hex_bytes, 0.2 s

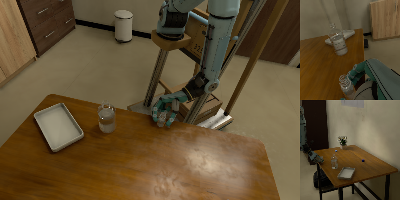R 104 549 443, -28 64 -71, -93 0 37, 34, tips 15 20 125, 24 69 125, 6 69 125, -10 40 66, -21 39 60. Camera 576, 7 71 71, 99 -10 0

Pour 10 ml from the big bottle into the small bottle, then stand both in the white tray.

800800800800800800BE18018248008007D78008007D7800800800800800800800
